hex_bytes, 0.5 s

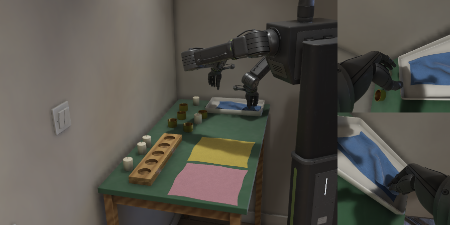R 409 708 1950, 0 100 0, 31 0 95, 0, tips 11 37 105, 18 40 105, 4 39 106, -11 38 102, -23 40 92. L 242 607 2025, 0 100 0, 9 0 -100, 42, tips 12 -12 104, 18 -67 105, 3 -67 105, -11 -67 102, -23 -69 92. Base. Camera 749, -2 35 94, 100 5 0

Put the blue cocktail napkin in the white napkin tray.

8037DE8728027F87E4FFF80080080080080080080080080080080080080080080080080080080080080079D800800800800800800800800800800800800800800800800800800
